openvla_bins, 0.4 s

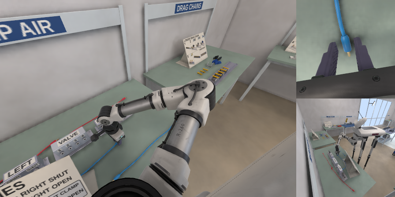R -170 234 637, 0 73 68, -78 -42 45, 28. Base. Head -25 43. Camera 631, 0 -73 -68

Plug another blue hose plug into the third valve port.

128 134 135 128 128 128 1 128 128 128 128 128
